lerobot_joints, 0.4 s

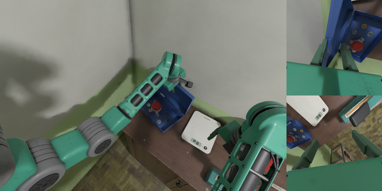R joints -27 52 -10 75 109 160 137, 548 47 280, 0 0 -100, 0 -100 0, 104. L joints 16 8 43 59 149 105 51, 612 401 215, 39 7 -92, -91 -15 -39, 40. Torso joints 476. Base. Camera 234 64 809, 27 52 -81, 89 -46 0
{"right_j1.pos": -27.3, "right_j2.pos": 52.4, "right_j3.pos": -10.3, "right_j4.pos": 75.0, "right_j5.pos": 109.5, "right_j6.pos": 160.0, "right_j7.pos": 136.8, "right_grip.pos": 100, "left_j1.pos": 16.1, "left_j2.pos": 8.0, "left_j3.pos": 43.1, "left_j4.pos": 58.6, "left_j5.pos": 149.5, "left_j6.pos": 104.9, "left_j7.pos": 50.9, "left_grip.pos": 39, "t1.pos": 476.2, "forward.pos": 0.0, "left.pos": 0.0, "turn_left.pos": 0.0}

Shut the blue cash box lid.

{"right_j1.pos": -27.3, "right_j2.pos": 52.1, "right_j3.pos": -10.5, "right_j4.pos": 75.1, "right_j5.pos": 110.4, "right_j6.pos": 159.0, "right_j7.pos": 137.7, "right_grip.pos": 100, "left_j1.pos": 16.7, "left_j2.pos": -0.8, "left_j3.pos": 46.7, "left_j4.pos": 64.8, "left_j5.pos": 149.6, "left_j6.pos": 105.7, "left_j7.pos": 50.2, "left_grip.pos": 39, "t1.pos": 479.2, "forward.pos": 0.0, "left.pos": -0.1, "turn_left.pos": 0.0}
